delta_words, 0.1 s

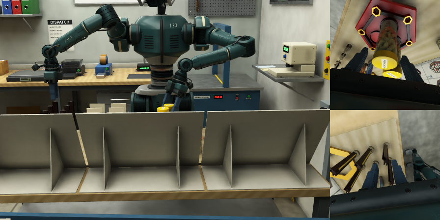R -519 397 1637, 0 100 -1, -1 1 100, 32. L 13 448 1589, -36 91 -21, 51 1 -86, 76. Base. Camera 597, 0 28 96, 100 1 0

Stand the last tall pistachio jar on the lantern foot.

R right 0 L up 4 B500500500
